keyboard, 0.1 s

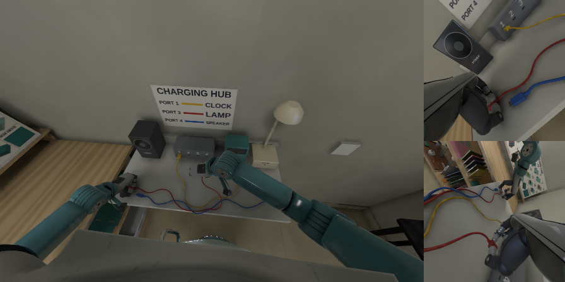R -43 575 288, 6 92 40, -100 5 5, 5, tips 16 32 107, 19 59 110, 6 45 63. L -360 637 242, -7 100 2, -11 1 -99, 0, tips 17 -35 106, 19 -56 106, 7 -45 63. Base. Camera 632, 0 77 63, 100 0 0

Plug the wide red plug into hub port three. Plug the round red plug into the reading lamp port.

R> a5 f6 w16 x5
